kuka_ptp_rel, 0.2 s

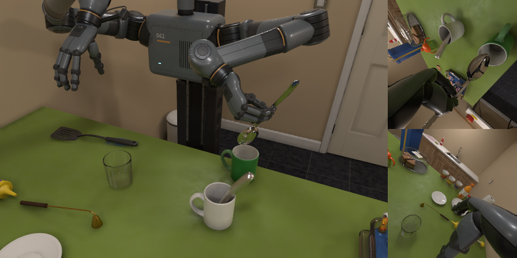R joints 90 52 -51 91 -111 94 -126, 576 -40 309, 0 0 -100, 100 0 0, 96, tips 17 -13 122, 29 106 124, 6 107 125, -18 107 121. L joints 98 94 -98 132 59 -115 26, 443 427 249, -44 85 -30, -83 -26 49, 0, tips 17 -40 122, 24 -54 124, 6 -53 123, -13 -52 120. Torso joints 674. Camera 1158 544 628, -78 -35 -53, -42 91 2

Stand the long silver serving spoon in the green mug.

R: PTP_REL {A1 -0.04, A2 0.08, A3 0.03, A4 0.07, A5 0.03, A6 -0.02, A7 -0.01}
L: PTP_REL {A1 -2.53, A2 -0.28, A3 -0.93, A4 -0.19, A5 -1.59, A6 2.16, A7 1.62}
